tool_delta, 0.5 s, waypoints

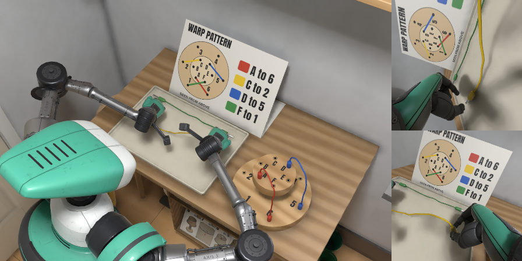R -19 1282 879, -28 94 20, 58 0 82, 1, tips 16 35 124, 16 58 125, 7 45 63, -10 43 56, -22 42 51. L -236 1301 1030, -47 80 36, -60 0 -80, 12, tips 16 -28 125, 15 -66 126, 6 -43 74, -10 -40 66, -22 -39 59. Base. Camera 1356, -4 80 59, 100 5 0

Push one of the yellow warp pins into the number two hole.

R500500500500500500499t502525490i505476489m500500500r500500500l500500500 L518501503501491501501t500500500i500500500m500500500r500500499l500500500 B500500500
